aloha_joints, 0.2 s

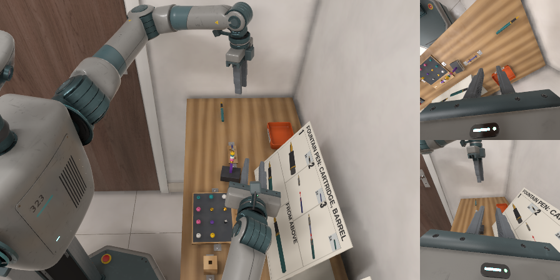R joints 71 14 -82 100 96 -23 162, 531 267 263, -5 96 -26, 99 2 -11, 32. L joints 123 92 -110 105 -88 97 -1, 446 622 256, 11 -3 -99, 25 97 0, 36. Torso joints 726. Base. Camera 513 -307 978, -13 66 -74, 98 20 1
[2.148, 1.610, -1.919, 1.830, -1.533, 1.685, -0.020, 0.28, 1.241, 0.251, -1.432, 1.748, 1.680, -0.405, 2.826, 0.25, 0.726, 0.000, 0.000, 0.000]

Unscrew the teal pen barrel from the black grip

[2.109, 1.687, -1.931, 1.852, -1.630, 1.636, 0.339, 0.28, 1.011, 0.104, -1.303, 1.566, 1.844, -0.366, 2.651, 0.23, 0.726, 0.000, 0.000, 0.000]
